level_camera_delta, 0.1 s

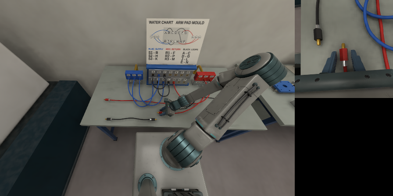R 112 719 360, -57 82 4, 8 0 100, 33. Base. Head 0 55. Camera 1536, 0 82 57, 100 0 0

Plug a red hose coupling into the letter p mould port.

R500500500500500500467 B500500500 E500500
